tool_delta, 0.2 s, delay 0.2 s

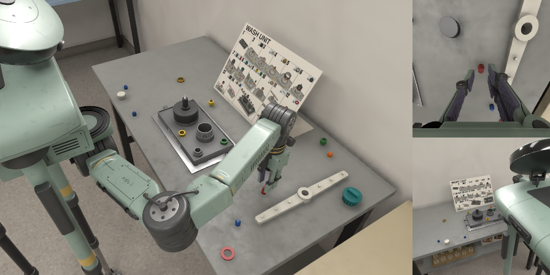R 176 767 611, 0 100 0, 60 0 -80, 28. Base. Camera 824, 0 69 72, 100 0 0

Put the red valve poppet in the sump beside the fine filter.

R501498517 B500500500
